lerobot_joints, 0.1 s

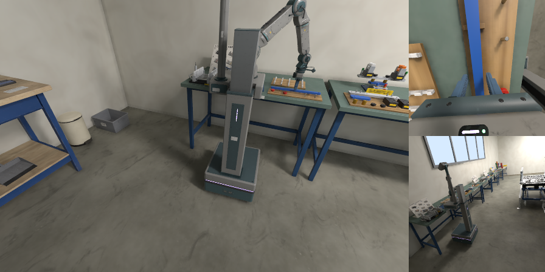R joints 53 45 -3 113 6 22 33, 317 -382 52, 0 0 -100, -100 8 0, 42. Torso joints 611. Base. Camera -1295 -133 569, 78 26 -57, 31 -95 0
{"j1.pos": 53.4, "j2.pos": 44.6, "j3.pos": -3.4, "j4.pos": 113.3, "j5.pos": 6.4, "j6.pos": 22.4, "j7.pos": 33.1, "grip.pos": 38, "t1.pos": 610.9, "forward.pos": 0.0, "left.pos": 0.0, "turn_left.pos": 0.0}

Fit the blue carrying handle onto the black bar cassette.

{"j1.pos": 53.5, "j2.pos": 46.0, "j3.pos": -3.2, "j4.pos": 113.1, "j5.pos": 6.6, "j6.pos": 21.0, "j7.pos": 32.9, "grip.pos": 38, "t1.pos": 610.9, "forward.pos": 0.1, "left.pos": 0.1, "turn_left.pos": 0.0}
